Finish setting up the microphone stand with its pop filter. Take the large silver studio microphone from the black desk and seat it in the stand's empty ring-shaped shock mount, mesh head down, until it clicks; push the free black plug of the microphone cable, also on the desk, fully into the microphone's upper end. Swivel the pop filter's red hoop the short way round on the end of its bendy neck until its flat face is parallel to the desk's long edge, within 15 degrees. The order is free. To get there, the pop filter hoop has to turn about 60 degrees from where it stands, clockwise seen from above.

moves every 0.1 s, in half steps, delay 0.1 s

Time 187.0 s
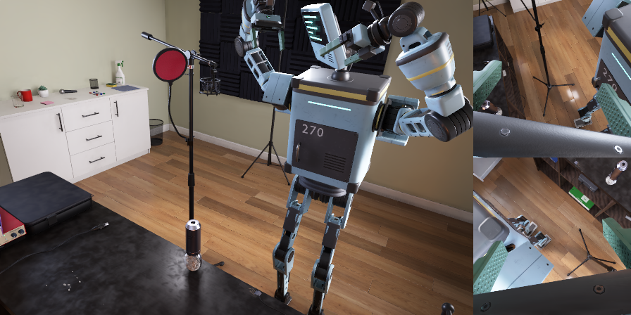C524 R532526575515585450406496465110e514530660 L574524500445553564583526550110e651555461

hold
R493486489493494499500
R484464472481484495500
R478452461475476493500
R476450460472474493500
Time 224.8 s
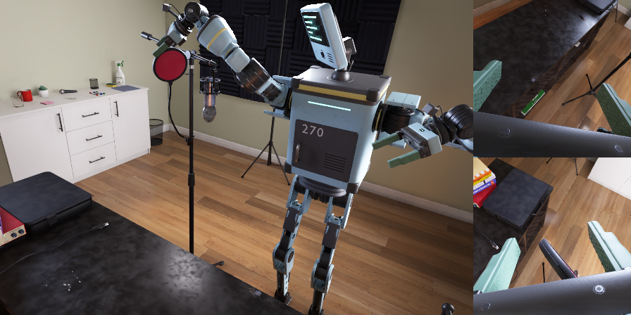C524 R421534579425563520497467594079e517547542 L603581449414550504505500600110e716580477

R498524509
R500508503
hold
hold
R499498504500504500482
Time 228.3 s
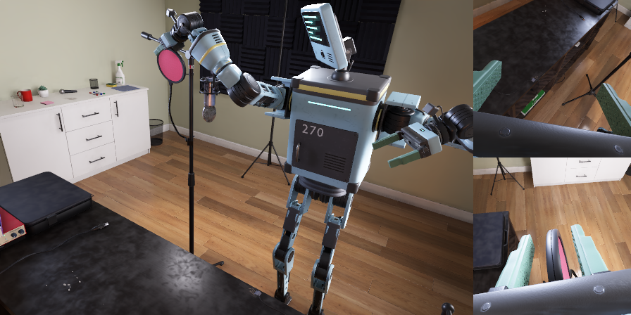C524 R422535590436552557554478581044e509560541 L603581449414550504505500600110e716580477

R497432446500484497500
R486466429498472496500
R478494423498464496500
R477510427498464496500
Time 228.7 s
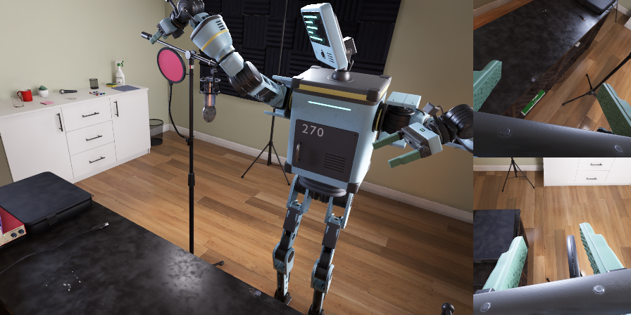C524 R421522578430554546542478588062e512549545 L603581449414550504505500600110e716580477

R477518430498464496500
R479518431497462497503
R478520428497462495500
R478522428497464495500
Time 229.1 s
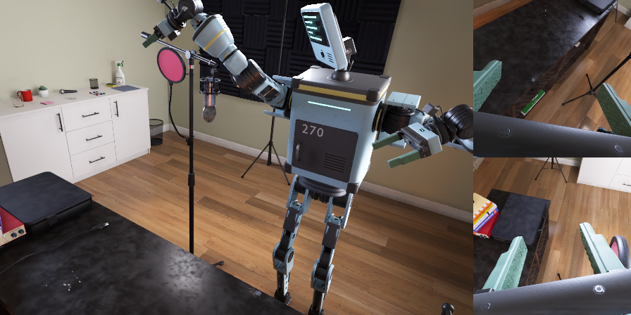C524 R415526562422557525515478597065e514547543 L603581449414550504505500600110e716580477

R474530427498464496500
R471540428497464497500
R468554428497464497500
R466566431497466497500
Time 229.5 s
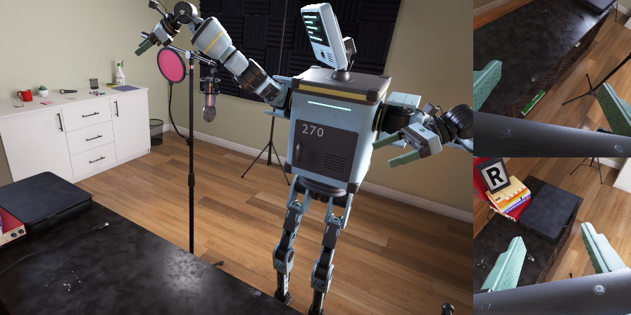C524 R410532548420560505491480597065e514548543 L603581449414550504505500600110e716580477

R463578441497472497500
R461586453498478499500
R461592466497484500500
R463594473497490500500
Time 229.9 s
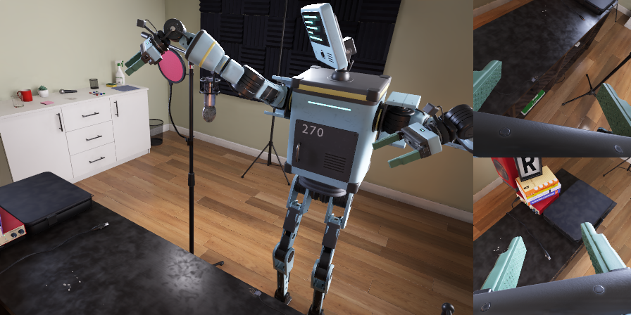C524 R401551534422561486469481593065e511556541 L603581449414550504505500600110e716580477

R463594475499492502500
R462594477499490502500
R462596477499490502500
R462596477499492502500
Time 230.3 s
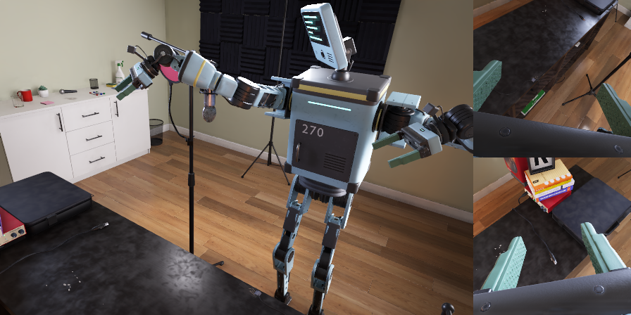C524 R394570529423560481463482591065e508564541 L603581449414550504505500600110e716580477

R462596477497492500500
R463594475497492500500
R464594478499492502500
R466590478499492502500
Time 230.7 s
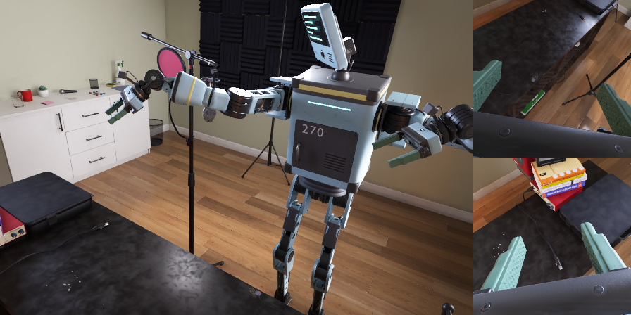C524 R386591524424560475458483589065e503575543 L603581449414550504505500600110e716580477

R480554486499494502500
R494516495
hold
hold
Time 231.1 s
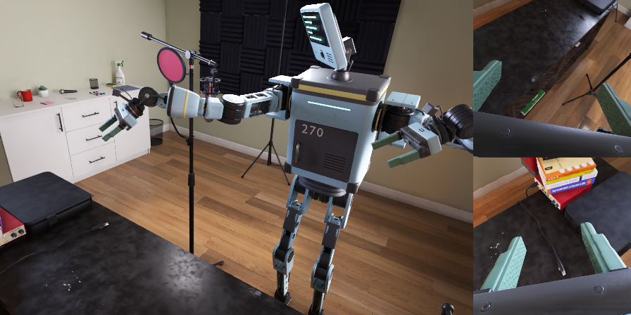C524 R381603521424559471454483587065e498580547 L603581449414550504505500600110e716580477

R499502502
R497512500 L497508497
R498524499501500498500e500520484 L497520497e499512494
R500536497e501534470 L498530496503500500500e499524492
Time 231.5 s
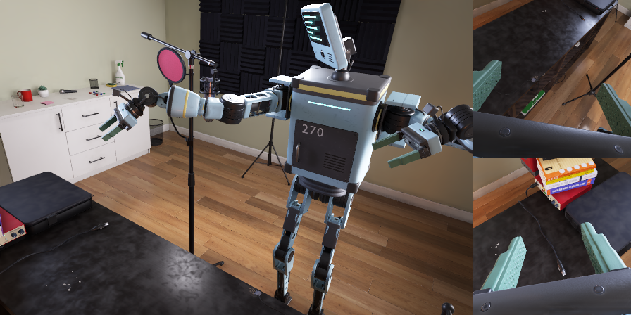C524 R381604521424559472454483587065e498582546 L603582448414550504505500600110e716581477

R501546496501500498500e500546462 L498538496e499536489
R498530499500500500500e500546462 L500534497500500500500e502540491
R502542501e499558463 L502546501e501546493
R502552501e499564466 L502550504e504546495
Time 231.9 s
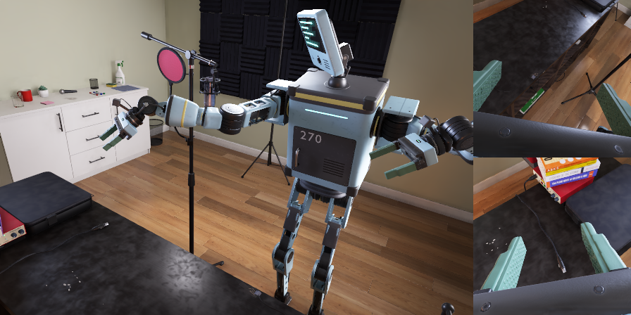C524 R381615521425561473454482587065e498594538 L602592447414551505505498600110e716590475

R498542499e500558472 L502546501e504542498
R499542502e496558476 L500544500e503542497
R500538500e496556479 L499538502e501542496
R500534500e497554482 L502536501e500542497
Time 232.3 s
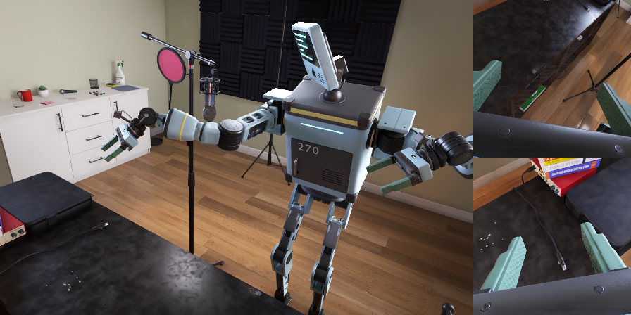C524 R381625521425561472454483587065e498604533 L602601448414551505505498600110e716597474

R500534500e497554485 L502538501e501542498
R500538503e497554487 L500540503e501542498
R499536502499500502500e497550487 L500536500e501540498
R499538502e498550490 L500538500e500538500
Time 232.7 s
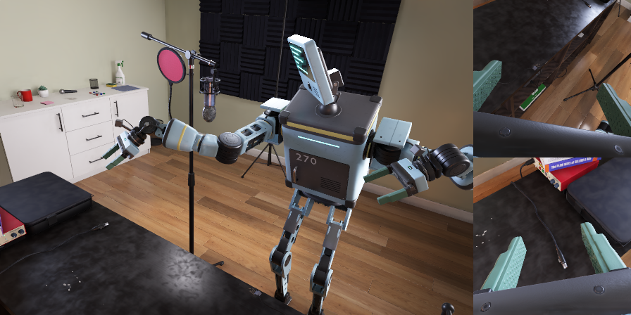C524 R381634521425560472454483587065e497619529 L602611448414551505505498600110e717609474

R500536500e496548492 L502536501e502536501
R500536500e498548493 L502540501e503536503
R500538500e498548493 L500538500e502536501
R500536500e498546493 L500536500e502534501
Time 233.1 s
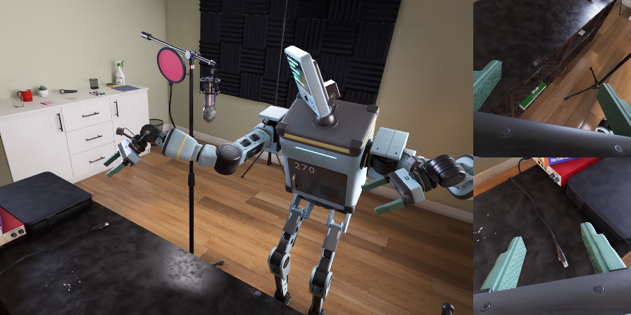C524 R381642521425560472454483587065e496630528 L603619448414551505505498600110e717617474

R500536500e497546495 L499540502499500502500e503532503
R500542500e498552496 L499544502e502532504
R500538500e498548496 L500538500e503530503
R500536500499500502500e498544496 L500536500e502528501
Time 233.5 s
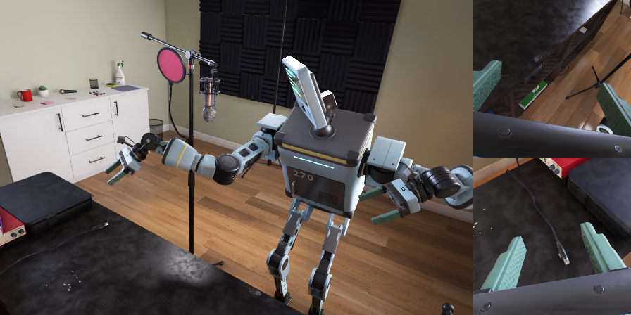C524 R381649521425560472454483587065e496638527 L603627448414550505505499600110e718622475

R500534500e498542496 L502536501e500526503
R500534500e498540496 L502534501e502524504
R500536500e497542497 L500536500e502524504
R500536500e497540497 L498536499e500522503
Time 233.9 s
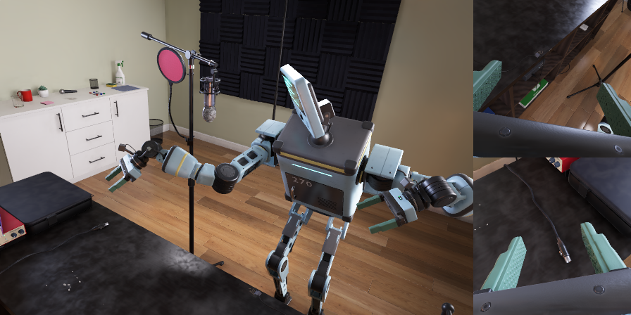C524 R381658521425559472454483587065e495649526 L603635448414550505505499600110e718629476

R499534502e497538497 L500532500e500520503
R500530500e495536496 L500530500e500520503
R500532500e495540496 L500532500e502520504
R500534500e495544496 L500536500e501522506
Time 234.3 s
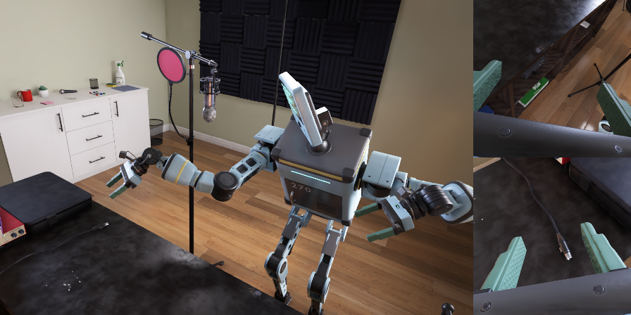C524 R381664521425559472454483587065e495655525 L603641448414550505505499600110e718633476

R500540500e495548496 L500540500e502522507
R500538500e495548496 L500540500e502522507
R500532500e494546495 L500534500e501522506
R499524502e492542494 L502526501497502500500e499526504
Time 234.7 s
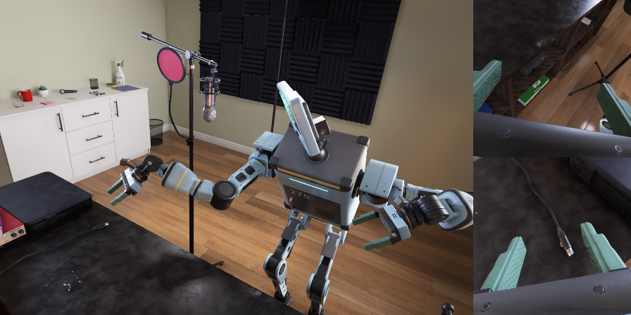C524 R381673521425559472454483587065e494668524 L603651448414550505505499600110e719639478

R499516502e494532498 L502518501e499518504
R500508500e496520502 L502508501500500500500
R502502501499500502500
hold
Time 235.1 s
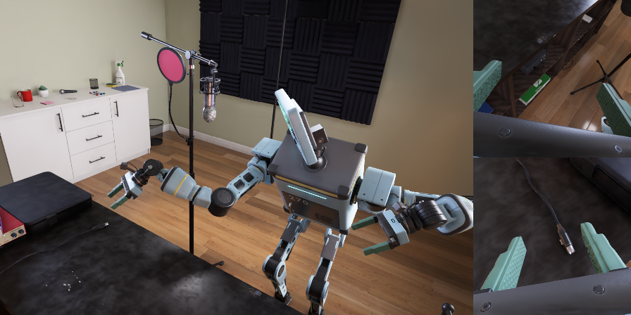C524 R381676521424559472454483587065e492672524 L603654448414550505506500600110e719641479

hold
hold
hold
R482530503501492493495
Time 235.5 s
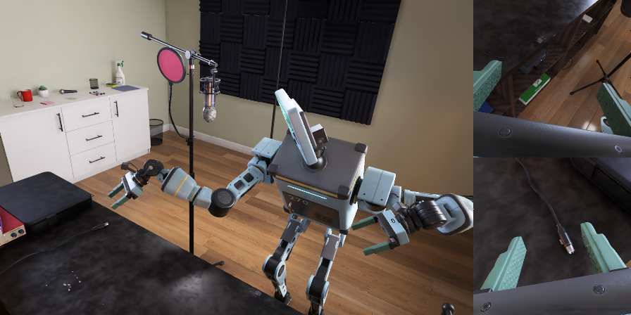C524 R381676521424559471454483587065e493673524 L603654449414550505505500600110e719641479

R465560508500484484488
R457572512500480482500 L497500500
R461570510501480483494
R461568510501482483500e447480555
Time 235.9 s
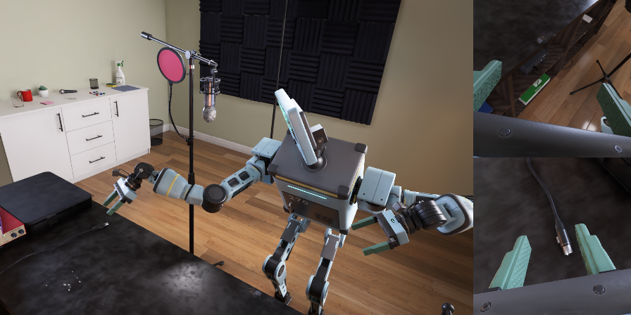C524 R374688523435566464443488581047e485673531 L603654449414550505505500600110e719641479

R464562509501482486500e448474558
R478536505499488492500
hold
R501502498
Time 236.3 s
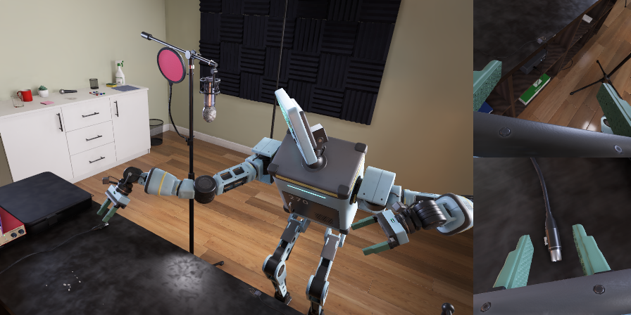C524 R368699525445572458434494575047e474669542 L603654449414550505505500600110e719641479

hold
hold
R499500502
R494508495500500500494
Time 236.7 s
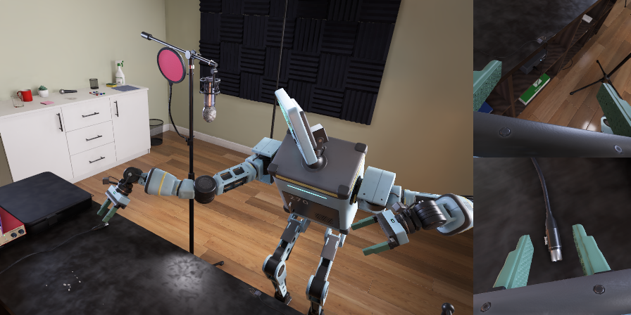C524 R368699525445572458434494575047e474669542 L603654449414550505505500600110e719641479

R481522485
R475532480502500501492
R477532481
R481528485500502500497
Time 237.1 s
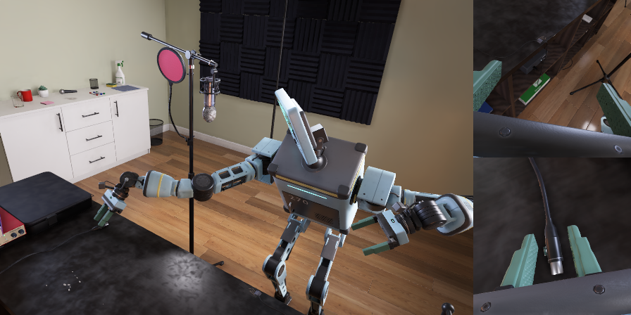C524 R364704521445572458434493575036e472669546 L603654449414550505505500600110e719641479

R486526491
R492520494
hold
hold
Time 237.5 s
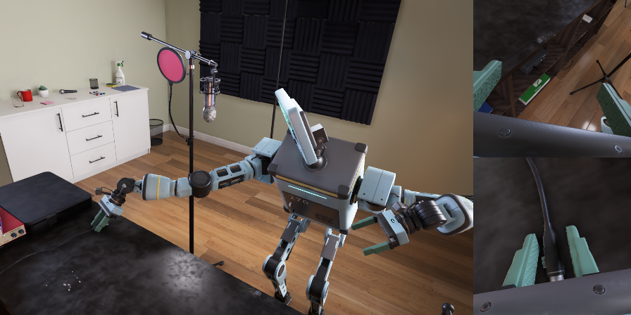C524 R361709519444572458435493575033e468669552 L603654449414550505505500600110e719641479

hold
hold
R500502500500498500467
hold
hold
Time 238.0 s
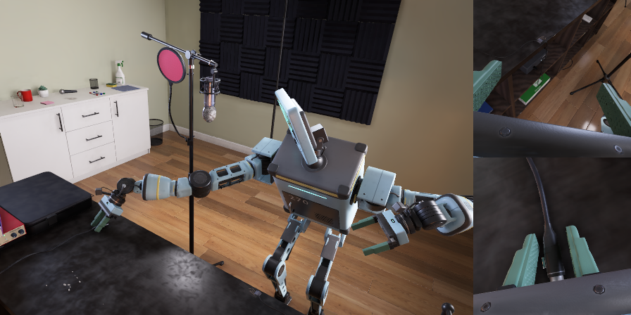C524 R361709519445572458434493575032e468669552 L603654449414550505505500600110e719641479

hold
hold
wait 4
Re503512503
hold
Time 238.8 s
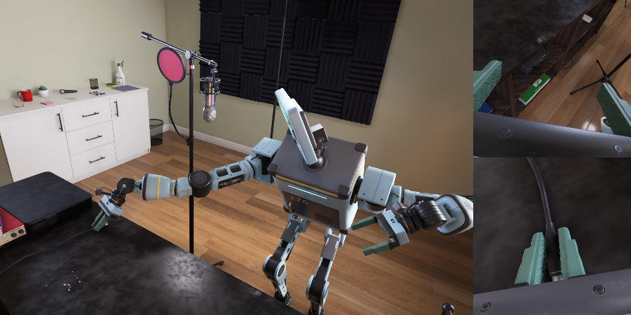C524 R361709519445572458434493575016e468669553 L603654449414550505505500600110e719641479

R499500502e501514508
Re500514513
Re500514513
R500500500500502500500e498514512
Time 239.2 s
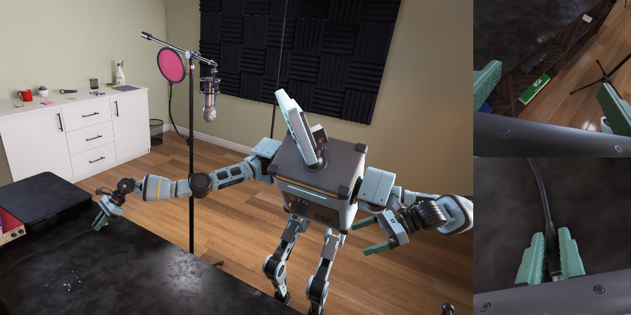C524 R361709520445572458434493575016e468672555 L603654449414550505505500600110e719641479

R512488494e512526489
R532470490500504500500e531538458
R555464480500506500500
R571472476501510498500
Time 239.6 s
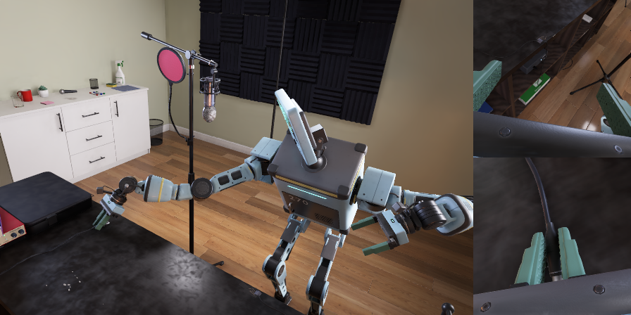C524 R364706518444572459435493576016e471677551 L603654449414550505505500600110e719641479

R584488473501512498500
R592496469501512498500
R596500467503512500500
R598500469502514501500
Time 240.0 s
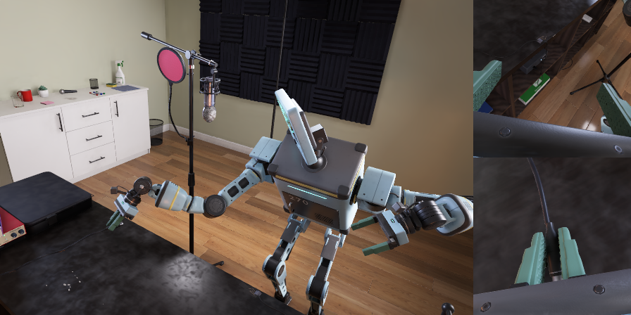C524 R385702511441572464442493581016e491692533 L603654448414550505505500600110e719641478

R599502467500514500500
R599502467501512498500
R597502466501512498500
R597506463501512498500
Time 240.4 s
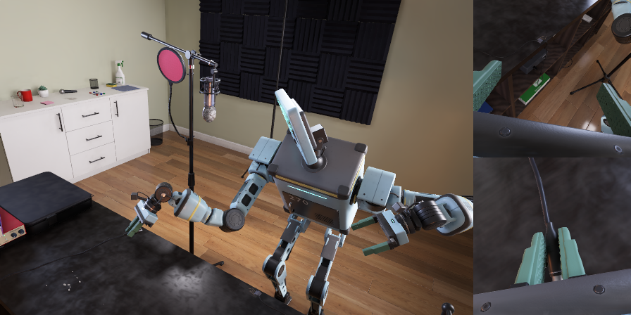C524 R406702503437572470450493586016e511699525 L603654448414550505505500600110e719641479

R579512464500510500500
R542522467500506500500e541520500
R510528475e506522515
R494528485501502498500e492520516
